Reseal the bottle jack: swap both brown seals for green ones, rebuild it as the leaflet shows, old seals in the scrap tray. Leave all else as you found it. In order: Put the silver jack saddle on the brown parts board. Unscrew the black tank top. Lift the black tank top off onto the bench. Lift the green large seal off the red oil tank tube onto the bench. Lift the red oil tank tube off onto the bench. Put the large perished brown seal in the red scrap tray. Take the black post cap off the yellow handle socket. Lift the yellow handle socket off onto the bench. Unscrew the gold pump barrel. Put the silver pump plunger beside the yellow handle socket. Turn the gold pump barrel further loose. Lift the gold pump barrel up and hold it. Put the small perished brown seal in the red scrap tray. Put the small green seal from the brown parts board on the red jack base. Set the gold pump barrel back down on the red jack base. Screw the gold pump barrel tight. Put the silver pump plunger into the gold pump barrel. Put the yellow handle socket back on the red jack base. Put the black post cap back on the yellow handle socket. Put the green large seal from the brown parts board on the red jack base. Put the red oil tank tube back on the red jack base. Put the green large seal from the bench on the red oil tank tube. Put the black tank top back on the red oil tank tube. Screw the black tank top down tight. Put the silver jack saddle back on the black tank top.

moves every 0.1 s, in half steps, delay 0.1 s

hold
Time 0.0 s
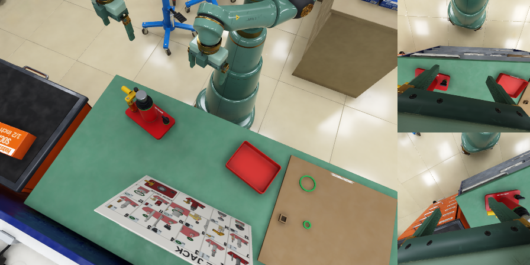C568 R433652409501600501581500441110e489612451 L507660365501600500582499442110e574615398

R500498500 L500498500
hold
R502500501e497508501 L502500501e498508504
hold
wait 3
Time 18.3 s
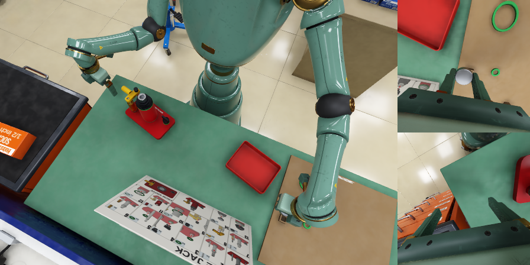C568 R404702383501600501581500441110e460665425 L571695253500600501591500458037e597639324

L510500476497502501500
L507500488
hold
hold
hold
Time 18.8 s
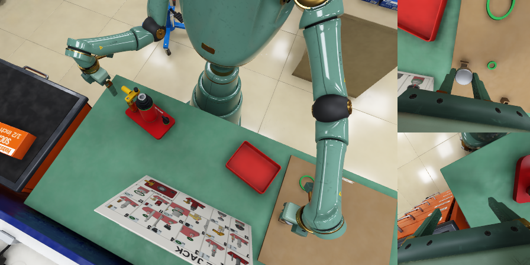C568 R404702383501600501581500441110e460666425 L573695248500600500590500457037e593636321

L500502500
L498508499
L497512501
L497516501
L497518501
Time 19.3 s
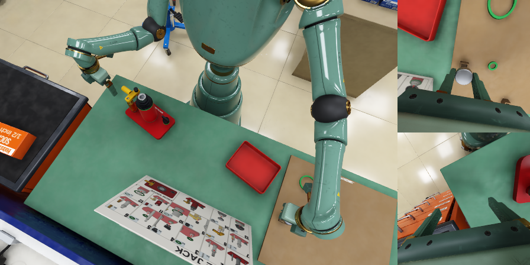C568 R404702383501600501581500441110e460665425 L573697248500600500590500457037e592636321

L497518501
L499516502
L499516502
L499516502
L499516502
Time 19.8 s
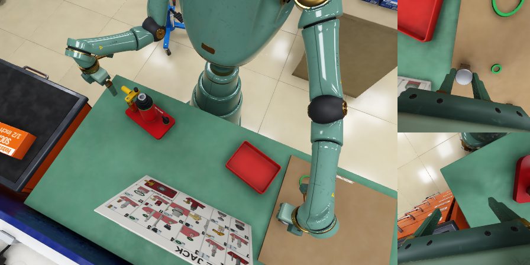C568 R404702383501600501581500441110e460665425 L573702248500600500590500457037e590637321

L500518500
L502520501
L501520503
hold
hold
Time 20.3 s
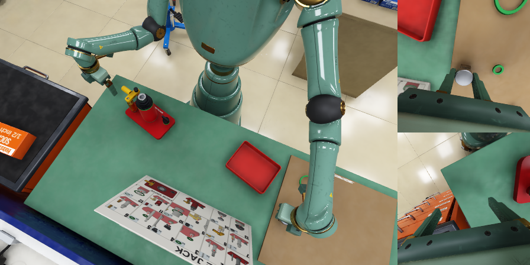C568 R404702384501600501581500441110e460665425 L573704248500600499590500457038e589637321

hold
L501510503
L501506503
L501500503
L501494503
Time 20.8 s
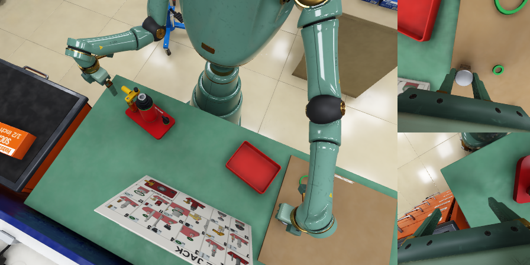C568 R404702384501600501581500441110e460666425 L573704248500600499590500457037e589637321

L503492503
hold
hold
L502498501
hold
hold
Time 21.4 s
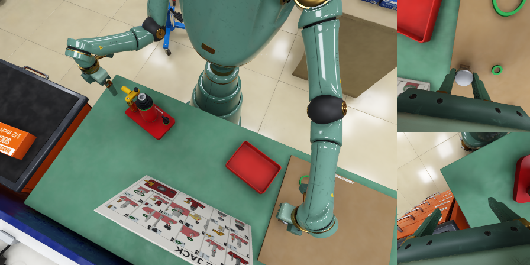C568 R404702383501600501581500441110e460666425 L573703248500600500590500457037e590637321

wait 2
L499500502
L499502502
L499506502
L500508500
L500510500
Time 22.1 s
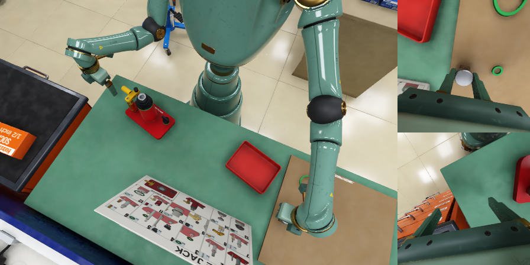C568 R404702384501600501581500441110e460665425 L573704248500600500590500457037e590638321

L500512500
L501514503
L501516503
hold
L502512505
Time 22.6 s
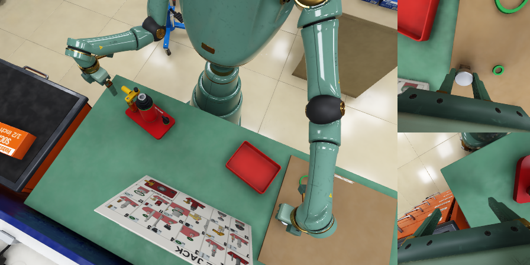C568 R404702384501600501581500441110e460665425 L573705247500600499590500457037e589637321

hold
hold
L502508505503500499506
hold
L502506505
L503504503
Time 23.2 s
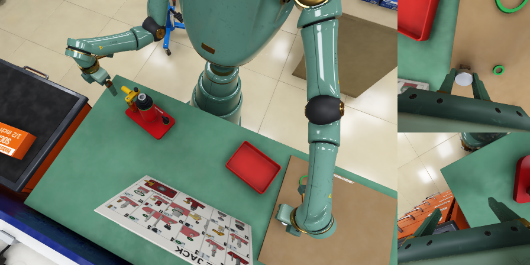C568 R404702384501600501581500441110e460665425 L573705247500600499590500457037e588637320

L500504500
L499504497
L499508497
L498510499
L500508500
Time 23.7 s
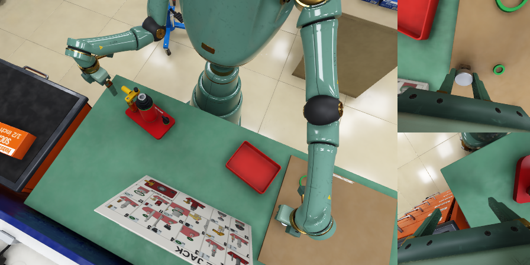C568 R404702384501600501581500441110e460666425 L573706247500600500590500457037e587636320

L500506500
hold
hold
hold
L501504503
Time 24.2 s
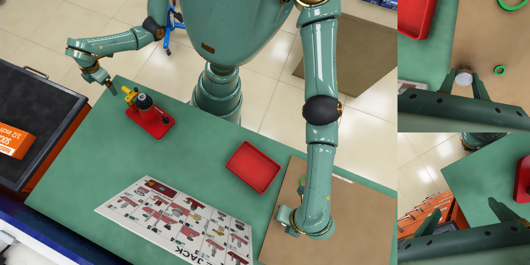C568 R404702384501600501581500441110e460665425 L573706247500600500590500457037e586635319

hold
L502502505
L503502508
L505502509
L505504509
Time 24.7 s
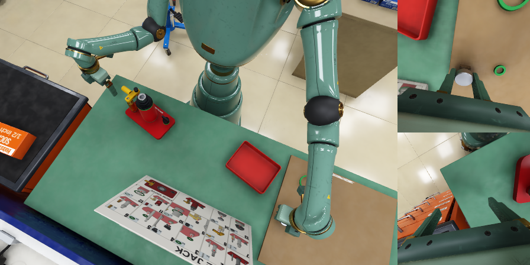C568 R404702383501600501581500441110e460666425 L573706247500600499590500457037e588637320

L504506506
L503506503
hold
L503506503
hold
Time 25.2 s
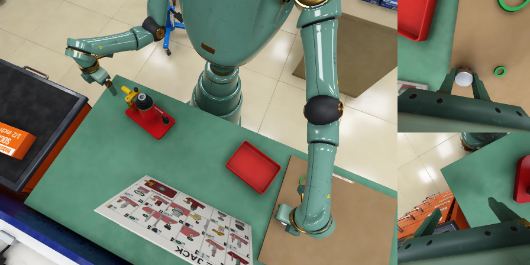C568 R404702384501600501581500441110e460665425 L573706247500600499590500457037e588637320

hold
L503506503501500498515
hold
hold
L499498502
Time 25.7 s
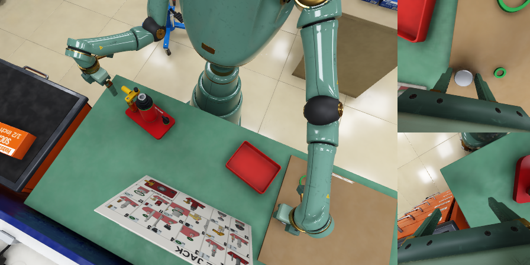C568 R404702383501600501581500441110e460666425 L573708248500600500590499457052e588637321

hold
hold
hold
L500490500
L500482500
L502472501
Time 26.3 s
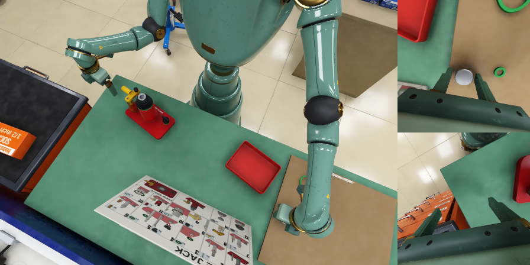C568 R404702383501600501581500441110e460666425 L573706248501600500590499457052e588637321

L502464501
L500458500
L497460501
L499466502
L501476503
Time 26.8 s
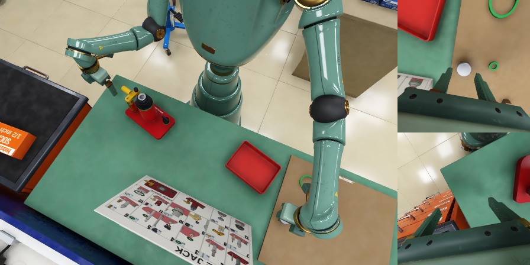C568 R404702384501600501581500441110e460665425 L573697248501600499590499457052e592637321

L501486503
hold
hold
hold
L492496510500506500500
L480492522500514500500
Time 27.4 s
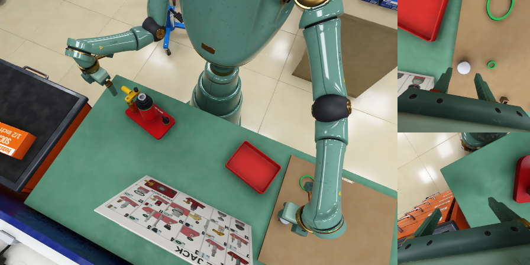C568 R404702383501600501581500441110e460665425 L573695248501600500590499457052e593636321

L469484537500524500500
L462478545500530500500
L458476549500534500500
L456478553502534501500
L456478553502534501500
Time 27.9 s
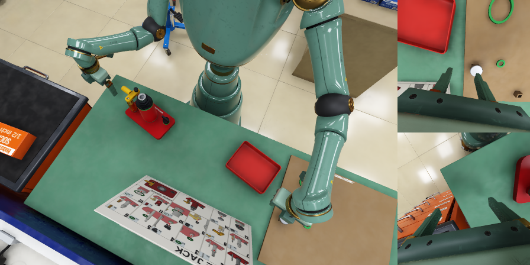C568 R404702384501600501581500441110e460665425 L564690257501600499579499439052e599640325

L454476552502534501500
L457476551502534501500
L457478551502534501518
L457478551502534501500
L457476551502534501500
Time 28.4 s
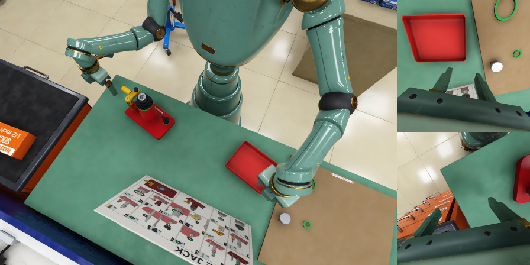C568 R404702384501600501581500441110e460665425 L552685271500600499557499418067e602642328

L457476551503534499500
L456476553503534499500
L454476552502534501500
L453478550502536501500e484502496
L454478548500536500500
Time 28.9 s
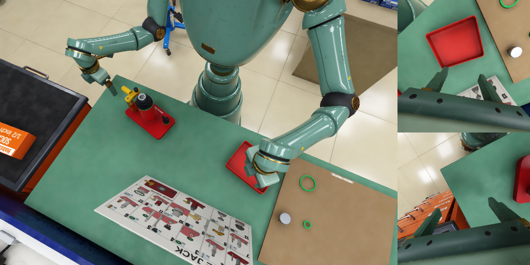C568 R404702384501600501581500441110e460665425 L541679286500600499529499404070e602640327

L454478548500534500500
L453480545502534501500
L451484540502534501500
L447488539500534500500e466490483
L445488538500534500500
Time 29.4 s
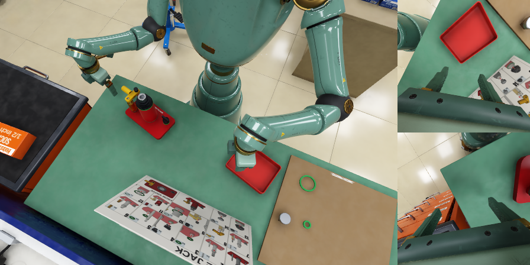C568 R404702384501600501581500441110e460665425 L528674299500600499498499400070e596640324

L445486538502534501500
L446486540502534501500e459488483
L446488540500534500500
L446490540500534500500
L446488540502534501500e454488490
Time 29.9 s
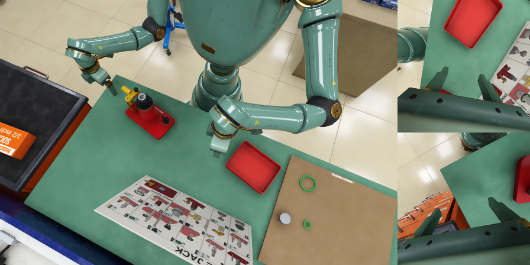C568 R404702384501600501581500441110e460666425 L514671310500600499467500405070e586637320

L449488539501534503500
L449488539499534502500
L448490541500534500500e450490494
L448490541500534500500
L448488541500534500500
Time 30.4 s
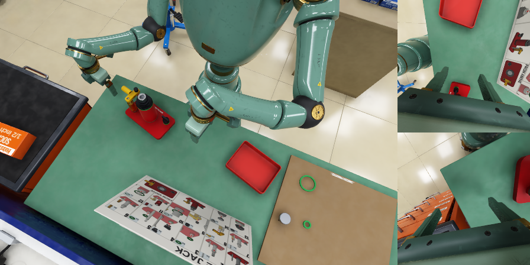C568 R404702384501600501581500441110e460665425 L501668321500600500440500420070e573634318

L448486541500534500500
L448486541500534500500e445482501
L446486540501536503500
L447486539501534503500
L443490537500534500500
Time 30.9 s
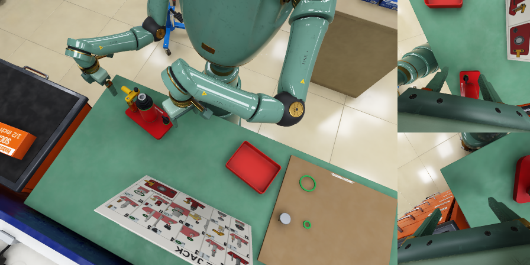C568 R404702384501600501581500441110e460665425 L488665332500600500418500443070e558631319

L438494535500536500500e436488519
L435496536500538500500
L436498534499536502500
L439500533499536502500
L439502533499536502500
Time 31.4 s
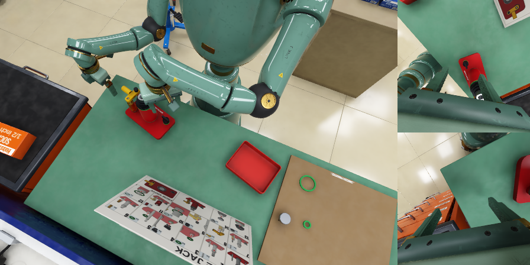C568 R404702384501600501581500441110e460665425 L473663342500600500404500473070e541629325

L438502535499536502500
L436500534499536502500
L438500535499536502500
L443500533499534502500e451486540
L463512521499522502500
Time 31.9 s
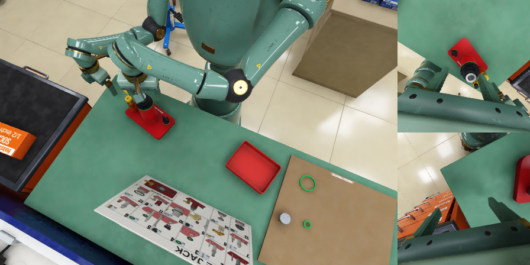C568 R404702384501600501581500441110e460665425 L458664351500600500400500506070e526629337

L486520507
L500518500
L503506499
hold
hold
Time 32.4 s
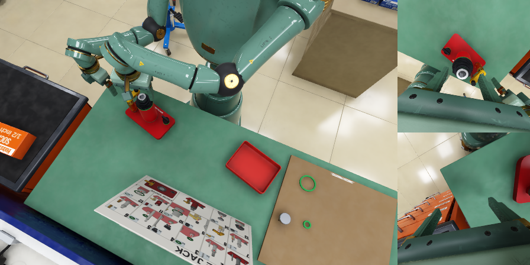C568 R404702383501600501581500441110e460665425 L453667353500600500401500515070e522629341

L502506501500500500496
L502512501
L502520501500500500496
L501524503
L503526503
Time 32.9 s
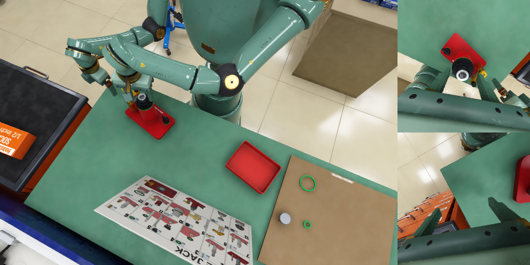C568 R404702384501600501581500441110e460665425 L453670354500600500401500515062e522631341

L504526502
L504520500500498500500
L502514501
hold
hold
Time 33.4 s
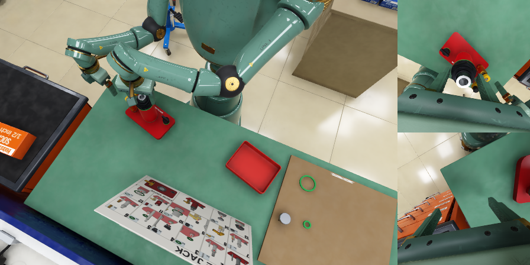C568 R404702384501600501581500441110e460665425 L454675354500600500401500514062e524634342

hold
hold
L502500501500500500491
hold
L500500500500500500491
hold
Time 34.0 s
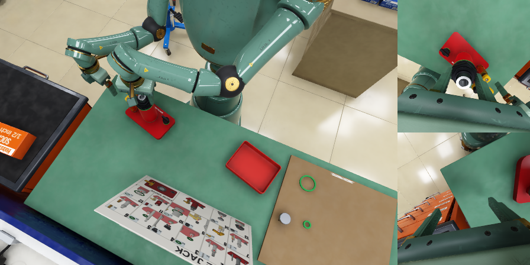C568 R404702384501600501581500441110e460665425 L454676354500600500401500514053e524635343

hold
hold
L500498500500500500491
L500496500
L500494500
L500492500
L500490500
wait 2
L502490501500496500500
L502490501500492500500
L502492501500484500500
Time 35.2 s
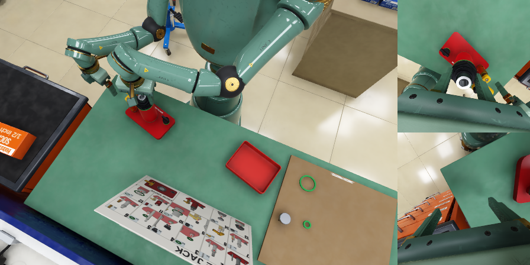C568 R404702383501600501581500441110e460666425 L454676354500600500401500514051e524635342

L500492500500478500500
L502494501500478500500
L502494501500478500500
L502496501500480500500
L502496501500484500500
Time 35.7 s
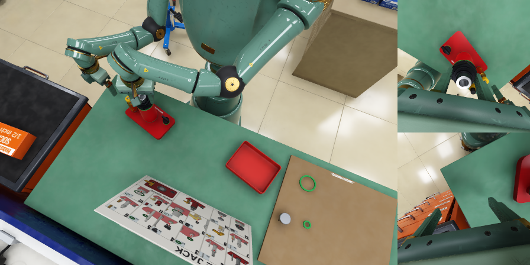C568 R404702383501600501581500441110e460665425 L453676354500600500400500501051e524634342

hold
hold
L500496500500490500500
L500496500500482500500
L500496500500472500500
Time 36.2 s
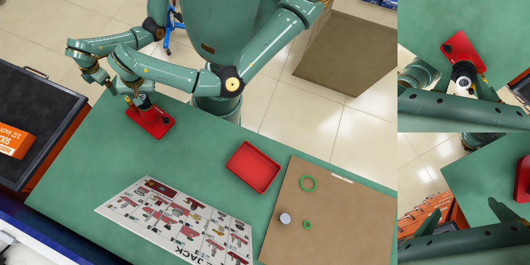C568 R404702383501600501581500441110e460665425 L453676354500600500400500493051e524634342

L502496501500466500500
L502496501500462500500
L502496501500462500500
L502496501500464500500
L502496501500464500500
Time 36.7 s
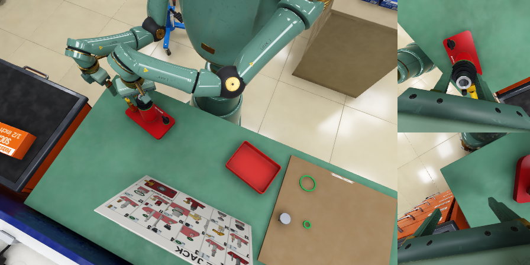C568 R404702383501600501581500441110e460665425 L452676354500600500406500465051e524633341

L502496501500464500500
L502496501500464500500
L502494501500464500500
L502494501500464500500
L502494501500466500500
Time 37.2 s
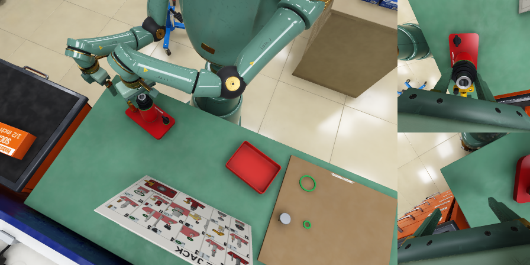C568 R404702384501600501581500441110e460665425 L451676353500600500423500436051e524632340

L501492503500466500500e500500500
L503492503500464500500
L503492503500464500500
L504492502500464500500
L504492502500464500500
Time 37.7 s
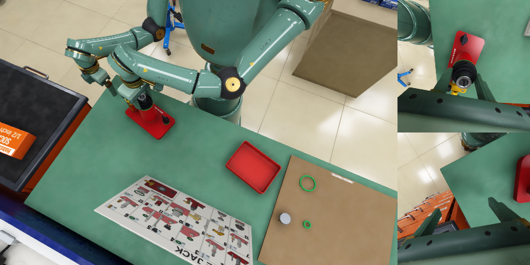C568 R404702383501600501581500441110e460666425 L450676353500600500447500415051e524632340

L504492502500464500500
L502492501500464500500
L502492501500464500500
L502492501500466500500
L502492501500466500500
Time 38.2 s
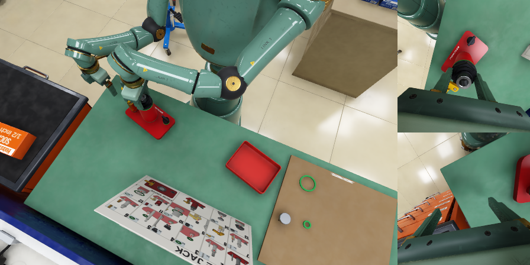C568 R404702383501600501581500441110e460666425 L450676351500600500478500402051e524631339

L502492501500466500500
L502492501500470500500
L502492501500478500500
hold
hold
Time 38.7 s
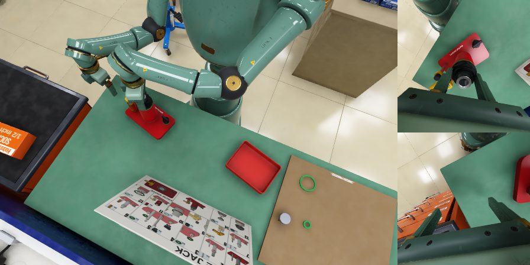C568 R404702383501600501581500441110e460666425 L449676350500600500505500400051e524630338

hold
L504492502500490500500
L503492503500480500500
L503492503500470500500e499498502
L504492502500460500500
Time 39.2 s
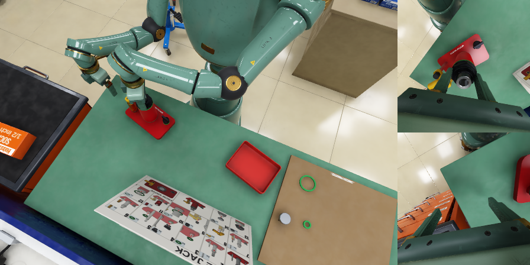C568 R404702383501600501581500441110e460666425 L449676350500600500513500401051e524629338

L504492502500456500500
L504492502500456500500
L503492503500456500500
L503492503500454500500
L503492503500454500500
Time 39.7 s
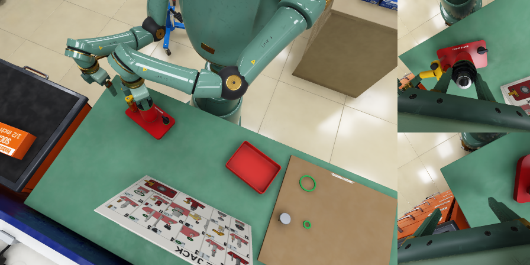C568 R404702383501600501581500441110e460665425 L450676349500600500548500412051e524629338

L503492503500456500500
L503492503500456500500
L503492503500454500500
L503492503500454500500
L503490503500456500500
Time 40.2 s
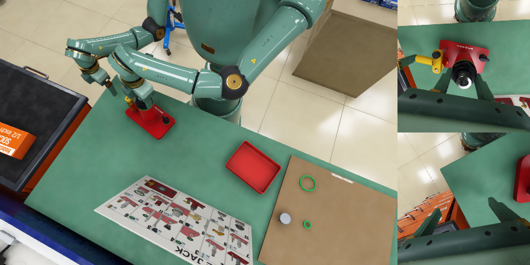C568 R404702383501600501581500441110e460665425 L451676347500600500579500439051e524627337

L503490503500456500500
L503490503500454500500e498496499
L503490503500454500500
L503490503500456500500
L503492503500456500500
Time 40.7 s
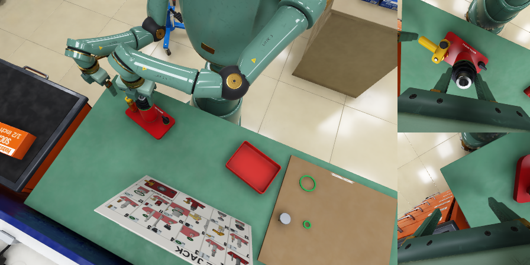C568 R404702383501600501581500441110e460665425 L452676347500600500597500475051e524626336

L503492503500456500500
L503492503500456500500
L503492503500456500500
L501492503500464500500
L501492503500474500500
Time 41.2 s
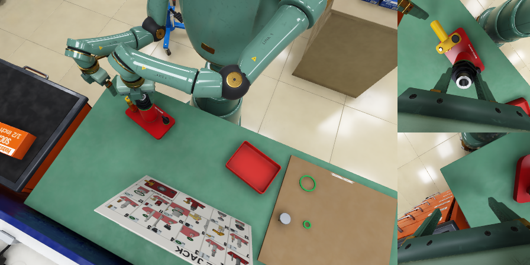C568 R404702383501600501581500441110e460665425 L453676347500600500599500515051e524624335

L501492503500486500500
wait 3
L501490503
L501488503
L501486503
hold
hold
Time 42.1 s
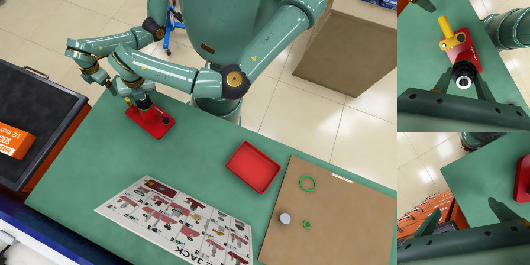C568 R404702383501600501581500441110e460665425 L454676347500600500596500527051e524624335

L501488503
hold
L500492504
L501494503
L501496503
L501498503
hold
hold
L501498503500500500516
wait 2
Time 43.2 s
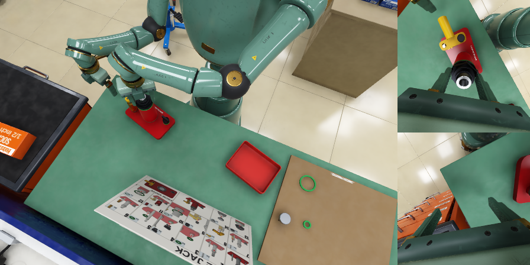C568 R404702383501600501581500441110e460665425 L454675347500600500596500526067e524623335

hold
hold
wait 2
L502500501500520500500
L502500501500544500500
L500498500500572500500
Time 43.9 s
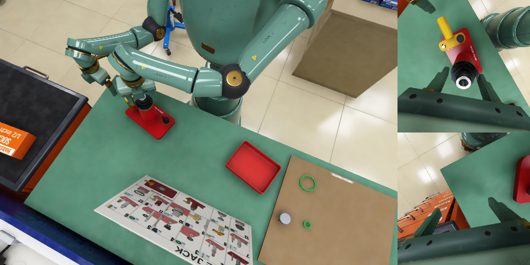C568 R404702384501600501581500441110e460665425 L454676347500600500598500522067e524624335

L500498500500592500500
L499498502500600500500e499518508
L501500503500602500500
L502500501498604499500
L500498500498604499500
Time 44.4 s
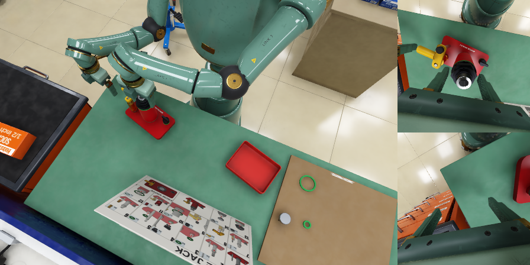C568 R404702384501600501581500441110e460666425 L451675348500600500584500446067e524627336

L499498502500602500500
L502498501500602500500
L502500501500602500500
L500500500500604500500e499514513
L500500500500604500500
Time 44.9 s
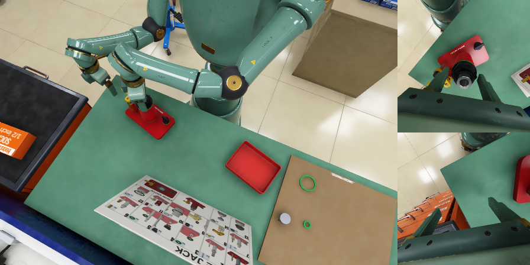C568 R404702384501600501581500441110e460666425 L450675351500600500506500400067e524629338

L502500501500602500500
R502500501 L502500501500602500500
L500498500499604502500
L500498500499604502500
L501500503498602499500
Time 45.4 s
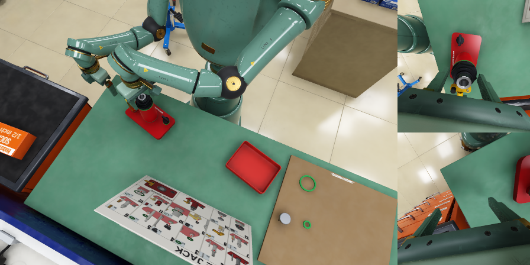C568 R404702384501600501581500441110e460665425 L451675353500600500423500436067e524632340

L502500501498602499500e497512512
L500500500500602500500
L500500500500604500500
L500500500500604500500
L500498500500602500500
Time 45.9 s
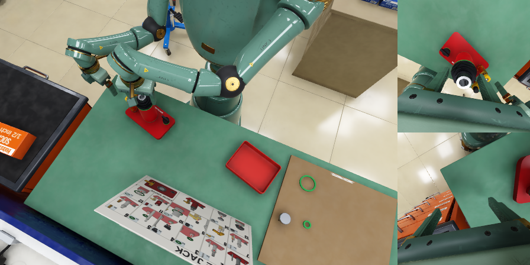C568 R404702384501600501581500441110e460665425 L454676354500600500403500524067e524634342

L502498501500602500500
L502498501499602502500
L500498500499604502500e501512509
L500498500500604500500
L499500502500600500500
